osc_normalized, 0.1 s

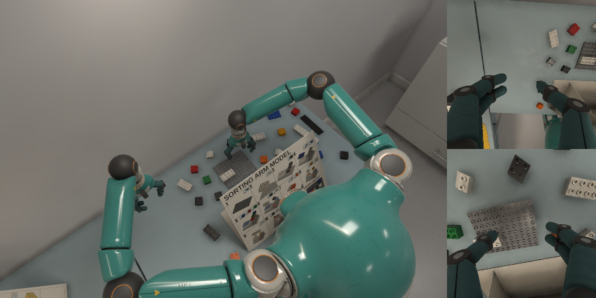R 503 -36 878, 0 1 -100, -19 -98 -1, 79, tips 0 -49 146, 12 48 147, -12 48 146. L 464 365 1063, 0 0 -100, -1 -100 0, 49, tips 0 34 145, 12 -32 146, -12 -32 146. Base. Camera 4 304 1932, 46 -24 -86, -59 -80 -9

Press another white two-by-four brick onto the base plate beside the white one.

[0.035, -0.115, -0.006, -0.011, 0.000, -0.045, -0.27, 0.000, 0.000, 0.000, 0.000, 0.000, 0.000, 0.000, 0.000, 0.000, 0.000, 0.000, 0.000, 0.000, 0.000, 0.000, 0.21, 0.000, 0.000, 0.000, 0.000, 0.000, 0.000, 0.000, 0.000, 0.000, 0.000, 0.000, 0.000]
